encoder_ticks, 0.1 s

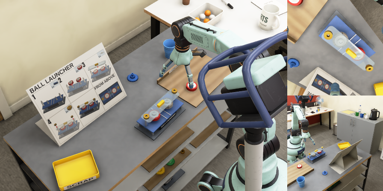R joints 28 1 99 6 70 -119, 371 -180 241, 0 0 -100, 0 100 0, 142, tips 0 -82 147, 71 41 147, -71 41 147. Torso joints 149. Base. Camera -59 874 1367, 34 -58 -75, -87 -49 -2
2363,2055,3177,2111,2846,693,142,0,-82,147,71,41,147,-71,41,147,149,0,0,2048

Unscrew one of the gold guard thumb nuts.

2367,2053,3179,2114,2845,688,142,0,-82,147,71,41,147,-71,41,147,149,10,10,2049
